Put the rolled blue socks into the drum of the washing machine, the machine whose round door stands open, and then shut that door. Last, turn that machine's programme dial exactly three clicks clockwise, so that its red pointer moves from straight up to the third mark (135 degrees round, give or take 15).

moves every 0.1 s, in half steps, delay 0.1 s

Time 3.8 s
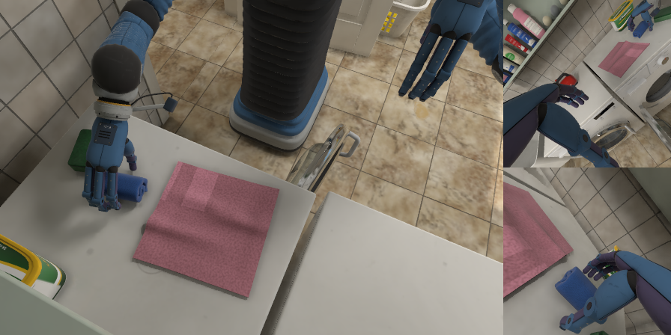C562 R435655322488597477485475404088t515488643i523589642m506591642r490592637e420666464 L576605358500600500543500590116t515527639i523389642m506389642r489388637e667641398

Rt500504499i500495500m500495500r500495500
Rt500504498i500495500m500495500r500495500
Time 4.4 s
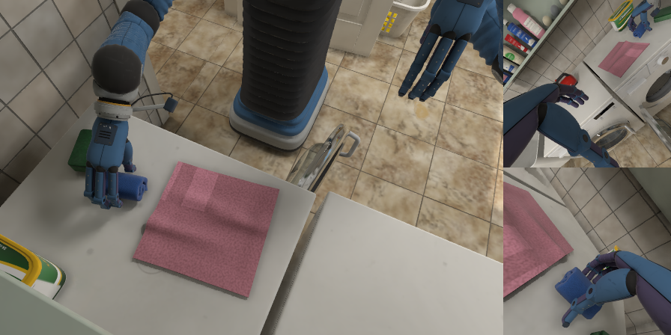C562 R435656322488597477485475404078t515491641i523584643m506583642r490583637e420666464 L576605358500600500543500590116t515527639i523389642m506389642r489388637e667641398

Rt500518504i499490498m500498499
Rt500528505i499486498m500495499r500497500
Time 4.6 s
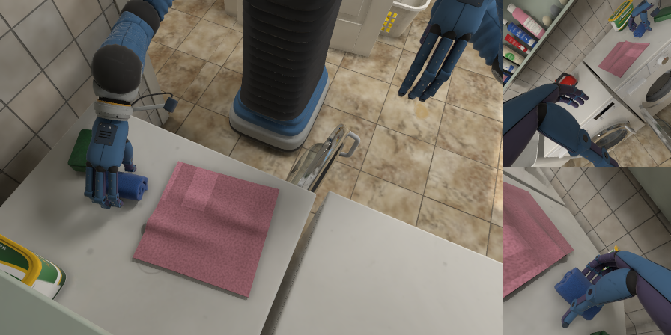C562 R435656322488597477485475404075t515492642i523583643m506582642r490581637e420666464 L576605358500600500543500590116t515527639i523389642m506389642r489388637e667641398

Rt500527504i499485497m500493498r500496499
R499492504t500522503i499484497m500492498r500494499 Lt500499501i500502500m500502500r500502500
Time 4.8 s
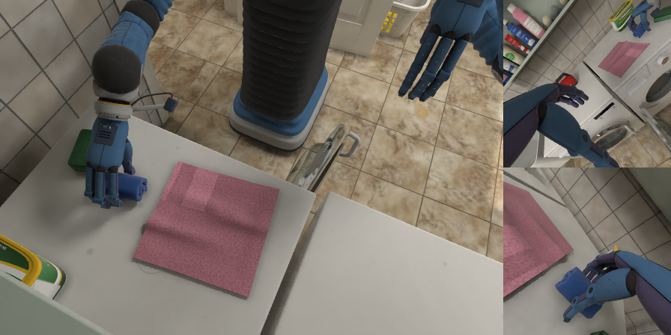C562 R435656322488597477485475404068t515499644i523582642m506582642r490581638e420666464 L576605358500600500543500590116t515527639i523389642m506389642r489388637e667641398

R502478508t500518502m500492498 L501502504499502502500t500496502i500505500m500505500r500505500e515502510
R504456515r500494499 L502510506497504503500t500493502i500508500m500508500r500508500e532504520
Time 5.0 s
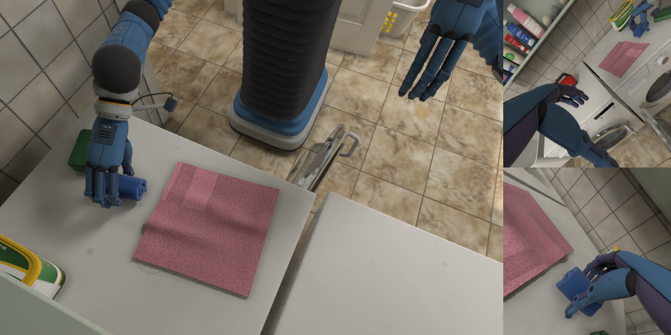C562 R435655322488597477485475404062t515503645i523580642m506580642r490580637e420666464 L575605358500600500544500590116t515526639i523390642m506390642r489390637e667641398

R511430524498500501500i499485498m500493499r500494499 L507524511494508508500t500490502i500510500m500510500r500510500e547516535
R516410531496502501500t501520502i499482497m500489499r500494499 L507538513491512513500t500490501i500510500m500511500r500510500
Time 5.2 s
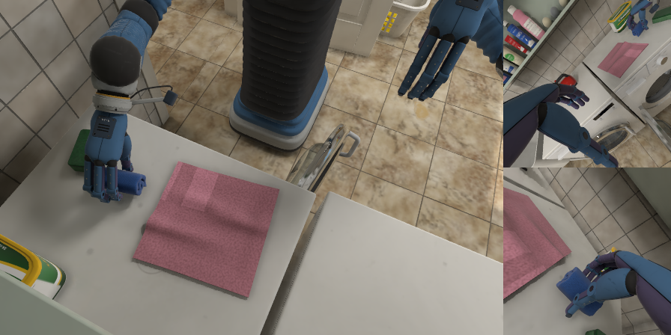C562 R436650324488597477485475404059t514505645i522578642m506578641r490578637e420665464 L576607358498600499545502589111t515522640i523396642m506396642r489395637e670641400

R523414539 L512546513490514515500t500492503i500510500m500511500r500511500
R527430549496502501500t501521501i499483496m500491498r500494499e492486500 L510548516490514515500t500490501i500510500m500510500r500510500
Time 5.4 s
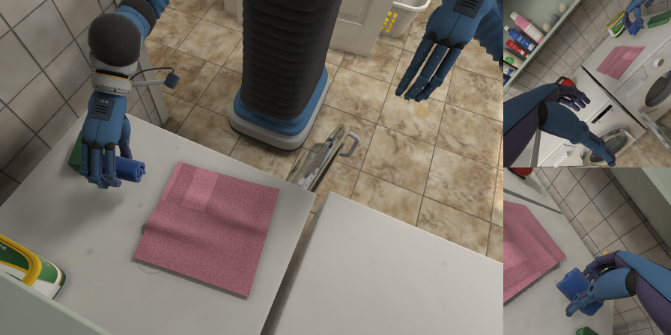C562 R438641327487596475485474405054t515506645i522575642m506575642r489575637e419662463 L577612359493600495549507587097t515515641i523403642m506403642r490402637e676643405

R533456562496504501500e489504511 L508546516489514513500t500489500i500511500m500510500r500511500
R538474573496504499500 L508546514489514513500t500489498i500511500m500510500r500510500
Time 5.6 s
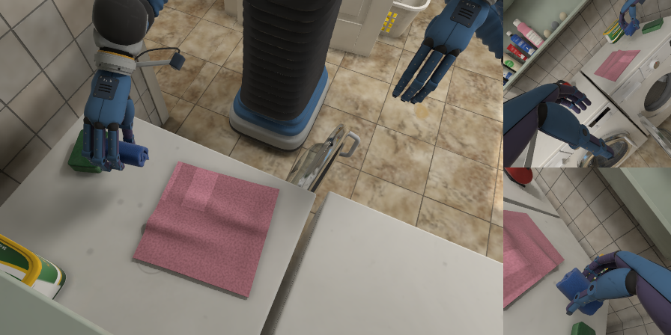C562 R441635333487596474484472405051t515508645i522574642m506574642r489574637e418661463 L578617360488599492553514584083t515508644i523410642m506410642r490409637e683647412

R548492580496504499500t500517501r500495499 L508548514489514513500t500495499i500511500m500511500r500511500e526570559
R554502585496504499500 L512548513491512515500t500495498i500510500m500511500r500510500e509588558
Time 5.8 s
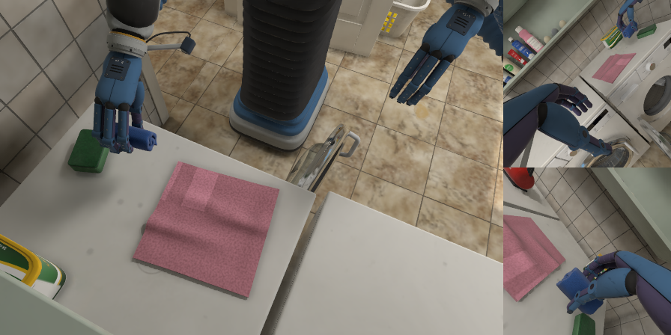C562 R446633340487595472482470406049t515510645i522574642m506573642r489573637e416663465 L578622361482598489557520580073t515505645i523417642m506417642r490416637e689651419

R555508591494504502500 L512550513491514515500t500495499i500510500m500511500r500511500
R557508597494504502500 L514548513490514515500t500495500i500511500m500511500r500511500
